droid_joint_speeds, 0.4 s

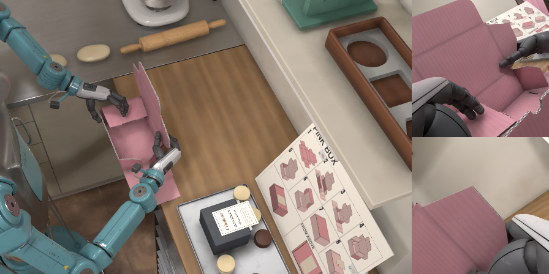R joints 24 20 -39 89 102 -13 12, 521 10 1011, 9 99 -6, 100 -9 4, 0, tips 16 38 124, 22 50 125, 2 50 126. L joints 38 67 -71 136 -2 -42 83, 397 152 981, 28 -35 -90, -89 25 -37, 73, tips 16 -3 124, 21 -89 125, 4 -93 125. Torso joints 382. Base. Camera 242 -851 2353, 25 50 -83, 93 -37 6

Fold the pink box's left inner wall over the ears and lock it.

[0.00, 0.00, 0.00, 0.00, 0.00, 0.00, 0.00, 1.00, 0.000, 0.000, 0.000, 0.001, -0.001, -0.003, 0.002, -0.003, -0.003, 0.56, 0.05, -0.20, -0.05, 1.11, 0.00, -0.67, 0.17, 0.000, 0.006, 0.000, 0.000, -0.012, -0.001, 0.000, -0.008, 0.000, 0.000, 0.000, 0.000, 0.000]
